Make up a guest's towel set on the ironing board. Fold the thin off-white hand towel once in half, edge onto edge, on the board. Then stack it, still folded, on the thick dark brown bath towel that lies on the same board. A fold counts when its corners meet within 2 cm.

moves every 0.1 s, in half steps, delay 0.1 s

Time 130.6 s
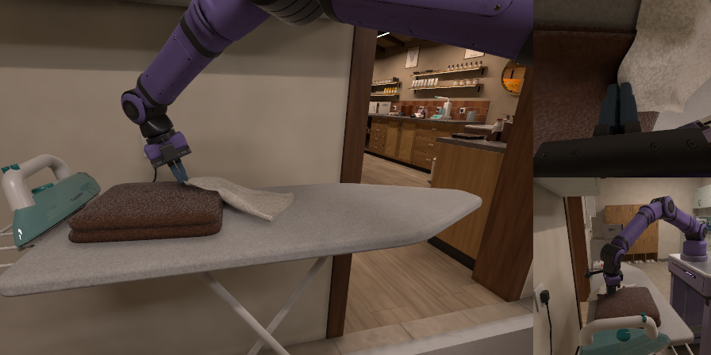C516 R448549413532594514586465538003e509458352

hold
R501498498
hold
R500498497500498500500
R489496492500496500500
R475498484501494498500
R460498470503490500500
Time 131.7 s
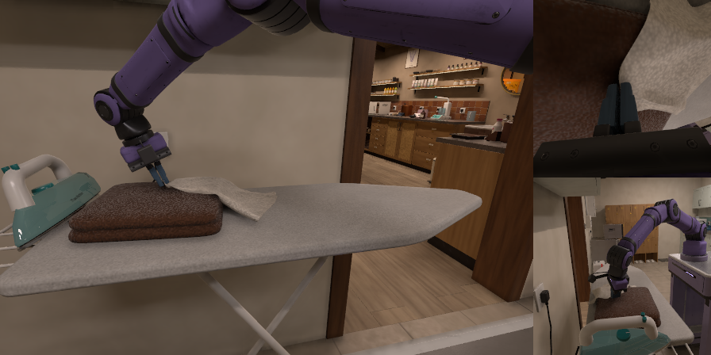C516 R435549404531593518580464547003e501464344

R447496444501484498500
R448496442503482500500
R452500440502482501500e479512472
R453500436500482500500
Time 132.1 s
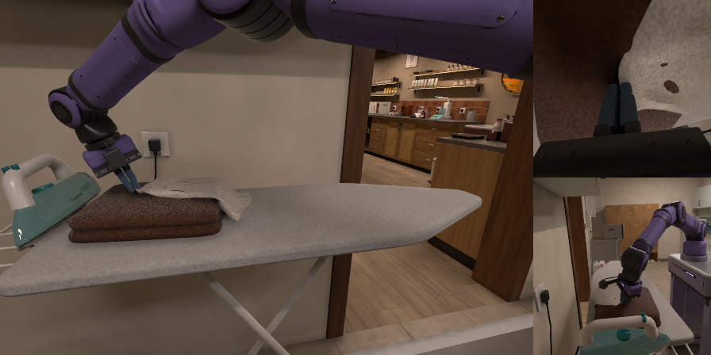C516 R423549392530593524573462557003e496467337

R456498435500480500500
R463500433501480498500
R469502435501482498500
R478500449500486500500
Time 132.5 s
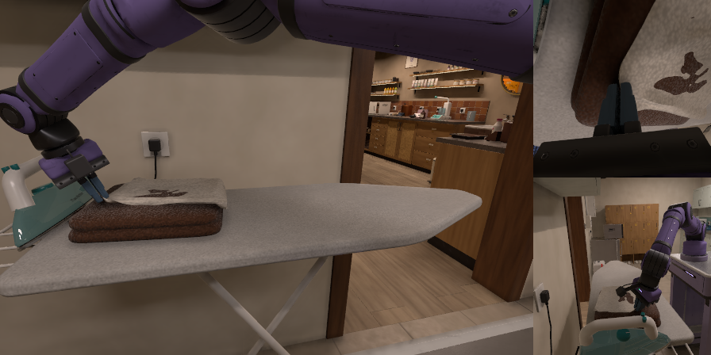C516 R413549377527592528564461566003e491468329

R486498468500490500500
R496498485
R500498493
hold
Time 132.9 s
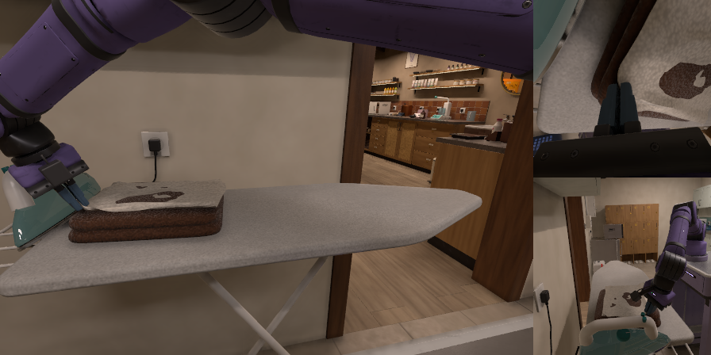C516 R410550372525592530560461570003e490467326

hold
R496498495499500502500
R494498491496500505500
R493498490495500504500
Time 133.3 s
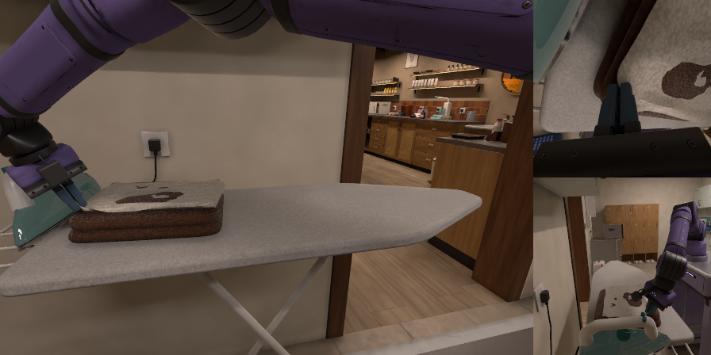C516 R409550371524593529560463570003e490467327

R490494490495500504500
R490496490495498504500
R492496491496500505514
R495492494
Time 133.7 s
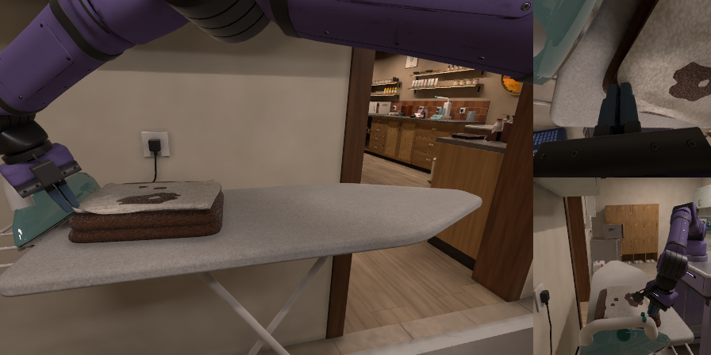C516 R407550369522594525561467572007e490468327

R495488494499500502500
R496490495
hold
hold
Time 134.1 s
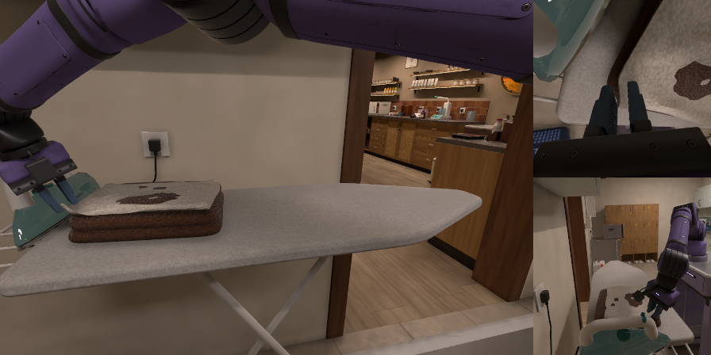C516 R406548368521595525561468572017e490469326

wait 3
R497482490499500502500
R492466487496498505500
R500454493492496507500
R518452509490494507500
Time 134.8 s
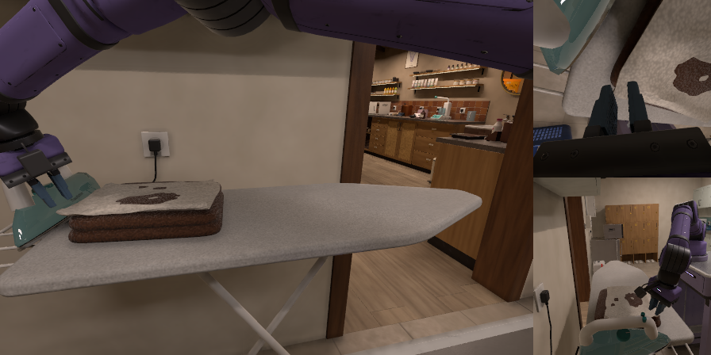C516 R405543367518596522561472574017e491464327

R544454532488488509500
R565460553486484509500
R574470565486482509500
R575480567486480509483
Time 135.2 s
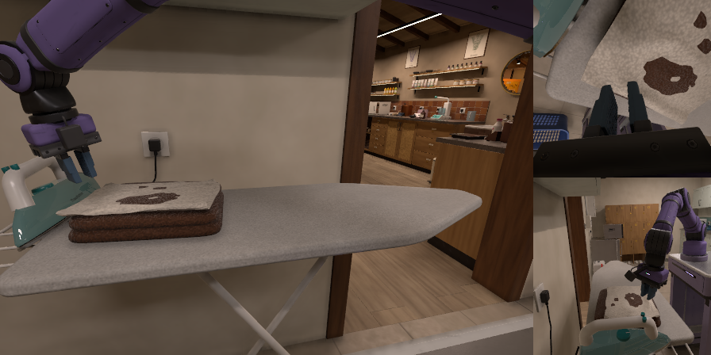C516 R417535377509599514554483583017e504448337

R571490565487476508500
R570494567489472505500e565476563
R570502564493470502500e561484559
R577508567494466501500
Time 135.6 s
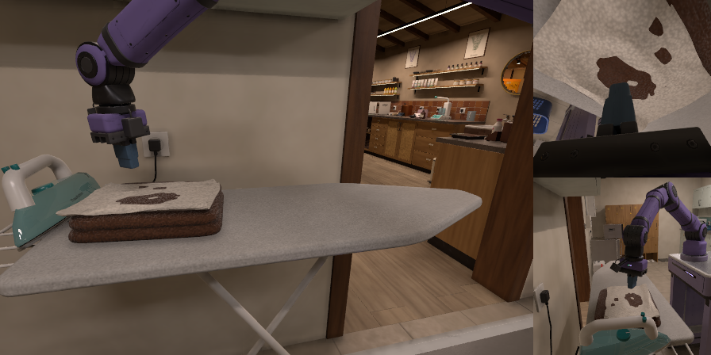C516 R433534392503600508536492593000e518442351

R575512563494466501500
R573514566494466501500
R571516565494466501500
R573516566494466501500
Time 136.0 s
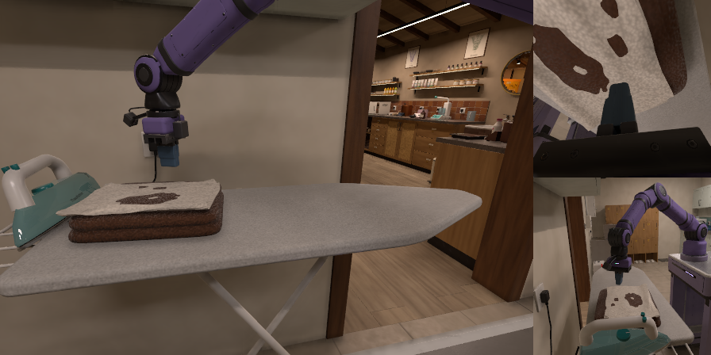C516 R449538407501600504510496599000e531441362

R563514559494470501500
R556514551497474500500
R543510536497480500500
R529504521497488500500
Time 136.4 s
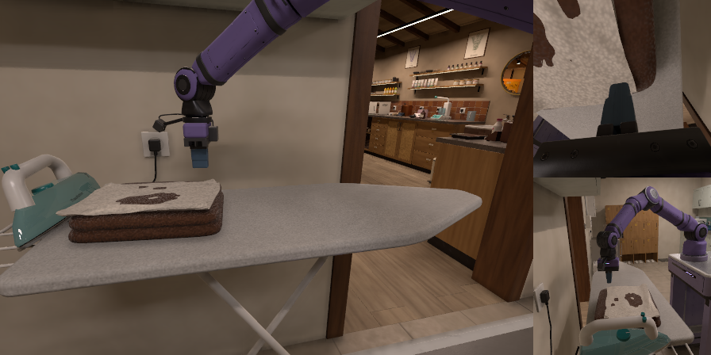C516 R461541418500600500490500599000e540444370

R516500509500494500500
hold
hold
R501498498
hold
